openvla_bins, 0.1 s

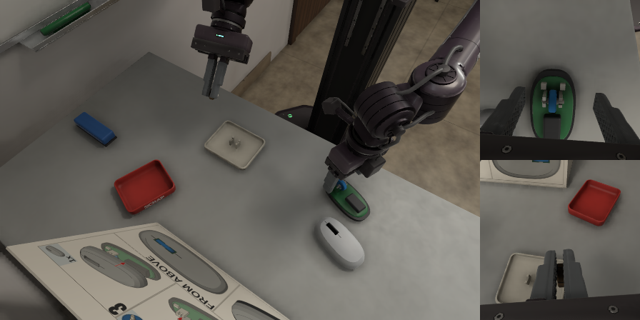R -61 -143 623, -26 95 17, -94 -29 20, 7. L 218 36 627, 1 53 85, 86 -44 27, 73. Camera 595, -1 -53 -85

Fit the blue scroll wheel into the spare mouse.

128 128 128 128 128 128 0 128 127 126 128 128 128 169
